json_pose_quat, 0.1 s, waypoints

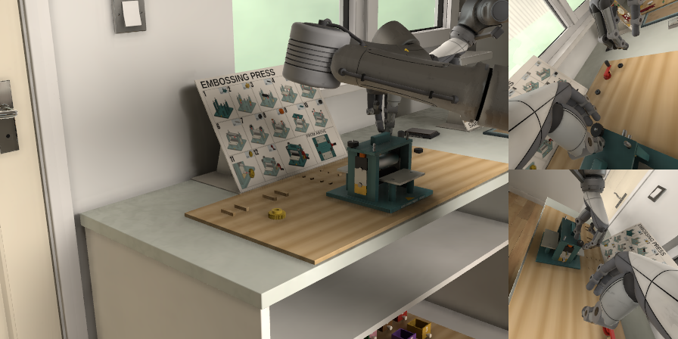R 566 -253 957, -1 0 -100, 50 86 0, 28, tips 15 29 134, 26 73 135, 7 73 135, -11 43 71. L 586 -49 916, -1 1 -100, -76 65 1, 28, tips 15 -29 134, 26 -73 136, 7 -73 135, -11 -44 69. Base. Camera -283 1229 1281, 69 -67 -29, -70 -71 -3
{"right": {"position": [0.566, -0.253, 0.957], "rotation": [0.003, -0.261, -0.965, -0.001], "gripper": 0.028, "thumb": [0.015, 0.029, 0.134], "index": [0.026, 0.073, 0.135], "middle": [0.007, 0.073, 0.135], "ring": [-0.011, 0.043, 0.071]}, "left": {"position": [0.586, -0.049, 0.916], "rotation": [0.005, 0.419, -0.908, -0.005], "gripper": 0.028, "thumb": [0.015, -0.029, 0.134], "index": [0.026, -0.073, 0.136], "middle": [0.007, -0.073, 0.135], "ring": [-0.011, -0.044, 0.069]}, "base": [0.000, 0.000, 0.000]}

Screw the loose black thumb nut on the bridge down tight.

{"right": {"rotation": [0.004, -0.258, -0.966, 0.000]}, "left": {"position": [0.586, -0.050, 0.914], "rotation": [0.002, 0.620, -0.785, -0.004], "thumb": [0.015, -0.028, 0.133], "ring": [-0.011, -0.044, 0.071]}}
